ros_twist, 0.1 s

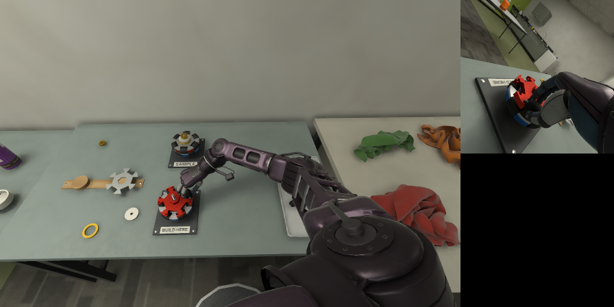R 476 -85 77, 4 34 -94, -4 94 34, 18, tips 13 23 104, 20 54 105, 5 54 105, -8 36 47, -18 35 43. Base. Head -31 50. Camera 117 -42 690, 55 -33 -77, -51 -86 0

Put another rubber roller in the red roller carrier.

twist: {linear: {x: 0.013, y: -0.003, z: -0.013}, angular: {x: 0.03, y: 0.17, z: 0.00}}
gripper: {position: 0.004}
thumb: {thumb_x: 0.000, thumb_y: 0.000, thumb_z: 0.000}
index: {index_x: 0.000, index_y: 0.000, index_z: 0.000}
middle: {middle_x: 0.000, middle_y: 0.000, middle_z: 0.000}
ring: {ring_x: 0.000, ring_y: 0.000, ring_z: 0.000}
little: {little_x: 0.000, little_y: 0.000, little_z: 0.000}
cmd_vel: {linear: {x: 0.000, y: 0.000}, angular: {z: 0.00}}
head: {pan: 0.00, tilt: 0.00}
